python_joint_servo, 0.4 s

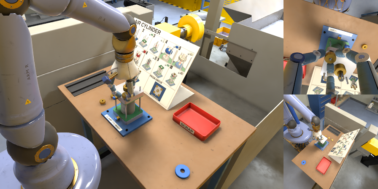R joints -3 2 3 122 0 57 -64, 394 31 162, 0 0 -100, 36 93 0, 28, tips 0 -22 145, 19 10 144, -20 10 145. Torso joints 514. Base. Camera 1 -407 646, 57 52 -64, 69 -72 3
arm.servo_j([-0.046, 0.026, 0.045, 2.123, 0.001, 0.995, -1.113])
arm.gripper.move(0.028)
arm.move_thumb(0.000, -0.022, 0.145)
arm.move_index(0.019, 0.010, 0.144)
arm.move_middle(-0.020, 0.010, 0.145)
torso.move(0.514)
base.move(0.000, 0.000, 0.000)

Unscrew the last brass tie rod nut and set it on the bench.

arm.servo_j([-0.055, 0.025, 0.037, 2.120, 0.003, 0.998, -0.579])
arm.gripper.move(0.035)
arm.move_thumb(0.000, -0.025, 0.146)
arm.move_index(0.022, 0.013, 0.147)
arm.move_middle(-0.022, 0.013, 0.146)
